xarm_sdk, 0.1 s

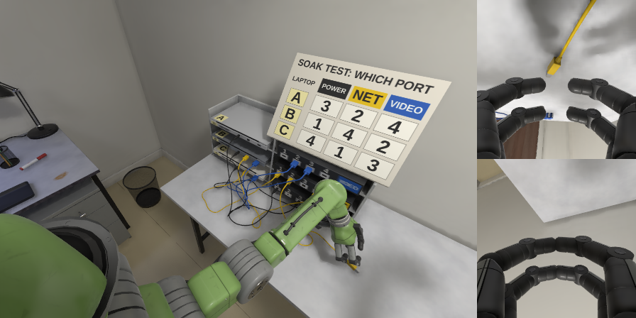R 508 -429 1101, 50 -35 -79, 57 82 0, 0, tips 18 -6 131, 18 5 131, -18 5 131, -18 -5 131. L 534 -175 865, -7 -54 -84, 99 -13 0, 22, tips 19 19 131, 18 -19 131, -18 -19 131, -18 20 131. Base. Head 25 41. Camera 110 34 1533, 68 32 -66, 42 -91 0
right.set_servo_cartesian([508.4, -428.7, 1101.0, 179.7, 37.8, 145.0])
right.set_gripper_position(0)
right.move_thumb(18.2, -6.0, 130.6)
right.move_index(18.4, 4.9, 130.9)
right.move_middle(-18.4, 5.1, 130.8)
right.move_ring(-18.4, -5.5, 131.2)
left.set_servo_cartesian([534.2, -174.7, 865.2, -179.7, 33.0, 82.8])
left.set_gripper_position(151)
left.move_thumb(18.8, 19.1, 130.8)
left.move_index(18.4, -19.3, 130.9)
left.move_middle(-18.4, -19.5, 130.6)
left.move_ring(-18.4, 19.8, 130.9)
base.move(0.0, 0.0, 0.0)
head.move(24.9, 41.3)

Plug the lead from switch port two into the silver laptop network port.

right.set_servo_cartesian([508.5, -428.9, 1100.9, 179.7, 37.8, 145.0])
right.move_thumb(18.2, 0.7, 126.6)
right.move_index(18.4, -5.6, 124.4)
right.move_middle(-18.4, -6.2, 123.9)
right.move_ring(-18.4, 7.0, 123.8)
left.set_servo_cartesian([533.3, -176.9, 861.5, -179.5, 34.7, 82.9])
left.set_gripper_position(153)
left.move_thumb(18.8, 18.6, 130.8)
left.move_index(18.4, -19.0, 130.8)
left.move_middle(-18.4, -19.0, 130.5)
left.move_ring(-18.4, 19.3, 130.8)
base.move(0.1, 0.0, 0.0)
head.move(24.8, 41.3)
